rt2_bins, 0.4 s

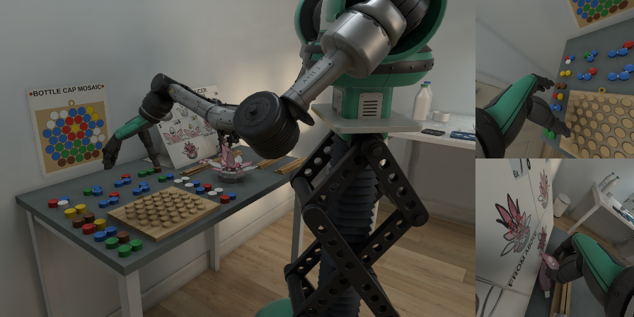R 326 -580 26, 7 -10 -99, -68 -74 2, 14, tips 15 25 125, 15 64 126, 6 44 71, -9 40 63, -21 39 57. L 549 14 166, 0 0 -100, -100 0 0, 96, tips 15 12 123, 21 -106 124, 4 -106 125, -13 -107 122, -28 -104 102. Base. Camera 279 882 476, 0 -95 -32, -100 0 1

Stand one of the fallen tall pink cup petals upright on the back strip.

0 128 128 128 128 128 128 203 128 125 128 128 132 128 128 128 128 128 128 128 128 128 128 128 128 128 128 128 128 0 128 128 128 128 128 128 128 128 128 128 128 128 128 128 128 128 128 128
